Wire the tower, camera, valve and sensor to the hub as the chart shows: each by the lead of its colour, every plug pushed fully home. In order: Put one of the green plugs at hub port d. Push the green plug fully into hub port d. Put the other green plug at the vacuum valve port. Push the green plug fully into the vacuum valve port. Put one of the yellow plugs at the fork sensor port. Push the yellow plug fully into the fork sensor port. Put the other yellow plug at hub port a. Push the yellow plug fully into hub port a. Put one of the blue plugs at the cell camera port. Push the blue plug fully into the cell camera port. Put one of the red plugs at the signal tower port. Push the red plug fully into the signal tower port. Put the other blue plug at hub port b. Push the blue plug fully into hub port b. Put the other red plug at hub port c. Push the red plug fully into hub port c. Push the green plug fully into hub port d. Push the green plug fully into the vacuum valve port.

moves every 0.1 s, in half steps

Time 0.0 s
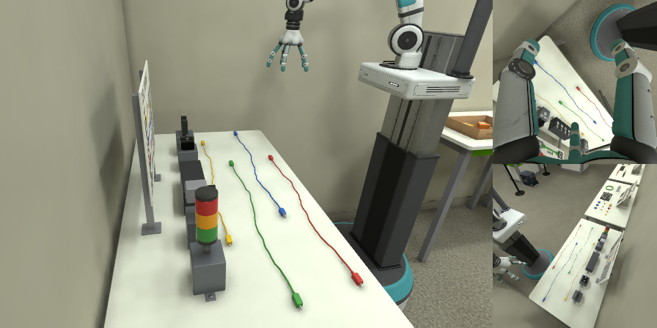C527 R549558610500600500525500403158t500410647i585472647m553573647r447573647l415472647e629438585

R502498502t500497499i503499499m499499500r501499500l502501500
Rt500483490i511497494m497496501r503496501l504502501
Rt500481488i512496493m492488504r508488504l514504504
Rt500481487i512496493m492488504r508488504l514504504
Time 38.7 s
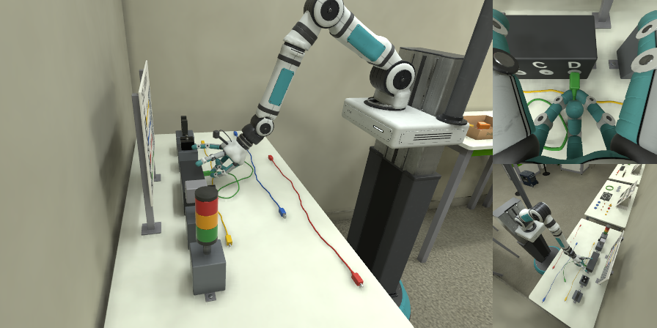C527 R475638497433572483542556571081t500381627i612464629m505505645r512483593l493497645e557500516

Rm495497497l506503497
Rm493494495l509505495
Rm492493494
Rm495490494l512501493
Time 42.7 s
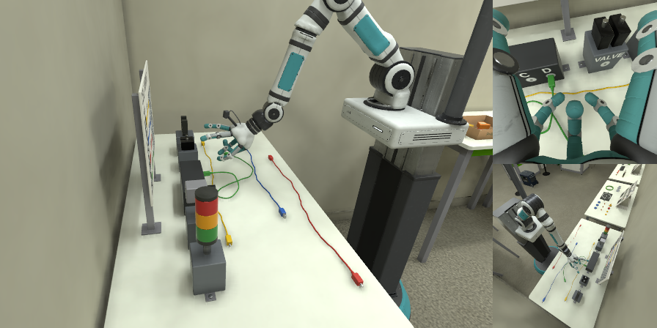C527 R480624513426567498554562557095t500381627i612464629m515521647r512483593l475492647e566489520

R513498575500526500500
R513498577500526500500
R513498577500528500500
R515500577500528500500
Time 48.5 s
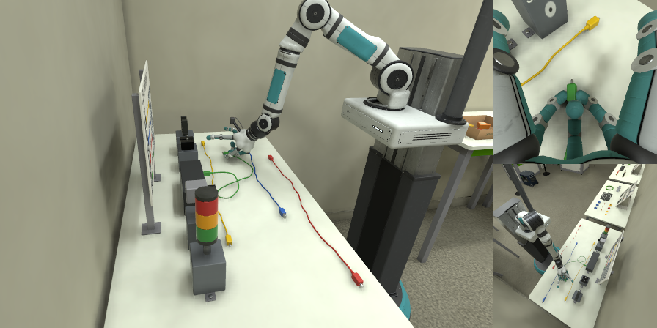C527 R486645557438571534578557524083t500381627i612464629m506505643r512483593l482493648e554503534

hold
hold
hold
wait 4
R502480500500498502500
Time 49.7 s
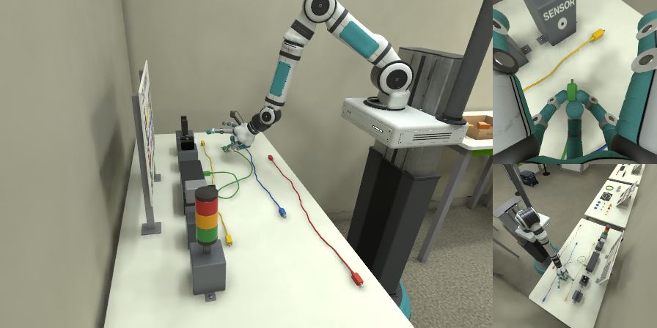C527 R485637556434570525574559532083t500381627i612464629m506506643r512483593l483492648e559497537

R493484475496470500500
R490488465496468498500
R487490459498468498500
R485492457500468498500
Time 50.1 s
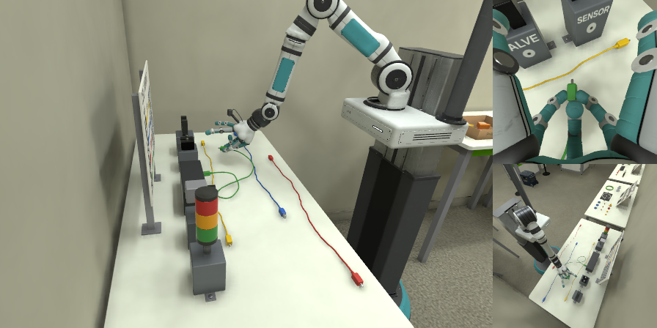C527 R483635548430571508566559547083t500381627i612464629m506506643r512483593l483492648e561494539

R483494458500468498500
R478496462500468498500
R474498467502468498500
R469500471504468500500
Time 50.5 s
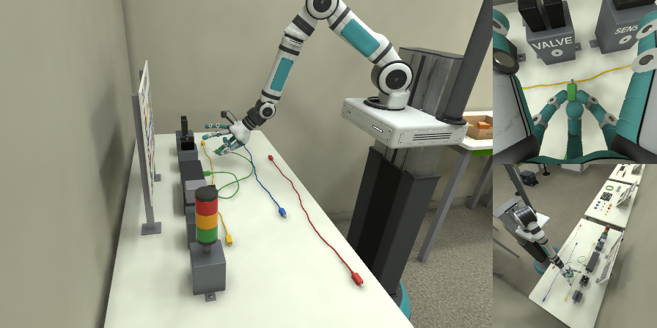C527 R477634539431572493554557562083t500381627i612464629m506506643r512483593l483492648e560495539

R467502474504472500500
R465504478504480502500
R468504484502490504500
R481502490
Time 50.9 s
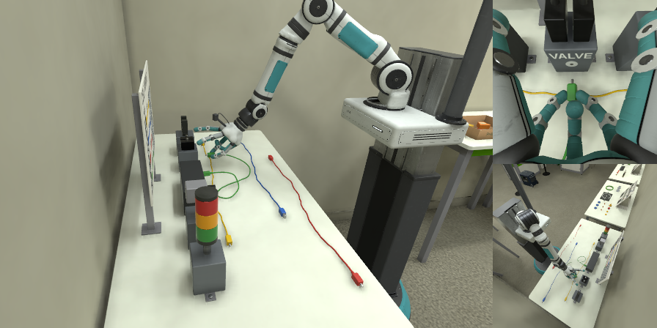C527 R470636534433572485544555571083t500381627i612464629m506506643r512483593l483492648e557499538

R494498497498498502500
hold
hold
R498500500
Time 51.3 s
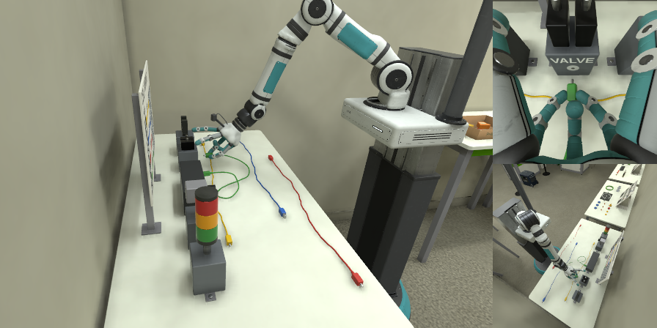C527 R469636534432572484542556571083t500381627i612464629m506506643r512483593l483492648e557500538

R494500501
R490500499
R488500499502502498500
R488502497
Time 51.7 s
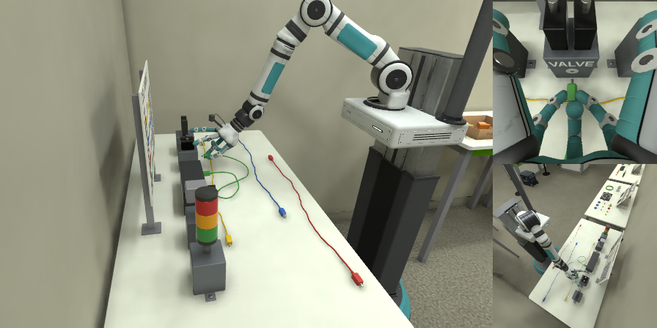C527 R467636534433572485543555571083t500381627i612464629m506506643r512483593l483492648e556501538

R490500497
R492500497
R492500499
R494500499
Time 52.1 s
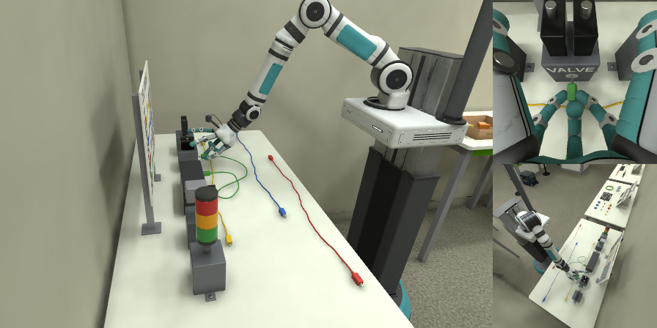C527 R464637533433573485544555571083t500381627i612464629m506506643r512483593l483492648e555502537

hold
R498498500
R496498500
R496498498
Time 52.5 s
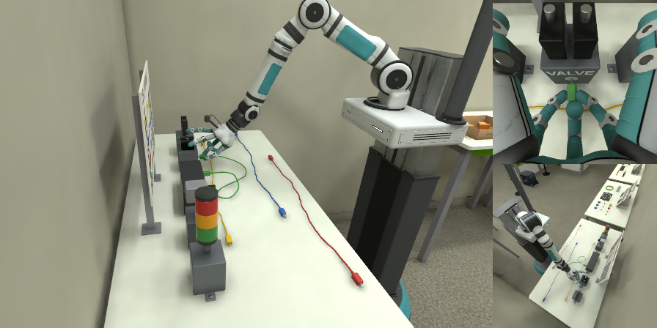C527 R463637533433573485544555571083t500381627i612464629m506506643r512483593l483492648e555502537

R498498498
R496496500
R496496500
R494496499
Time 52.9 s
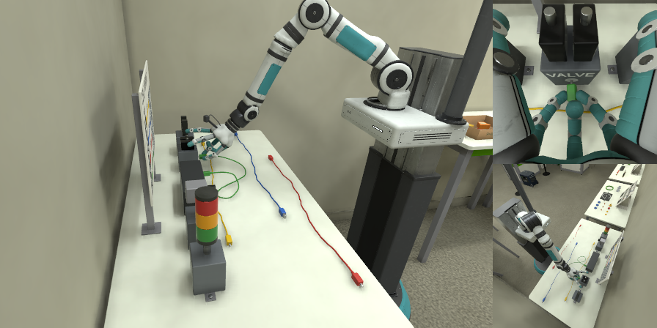C527 R462637533433573485544555571083t500381627i612464629m506506643r512483593l483493648e555503537

R494498499
R494498499
R494496499
R492496499
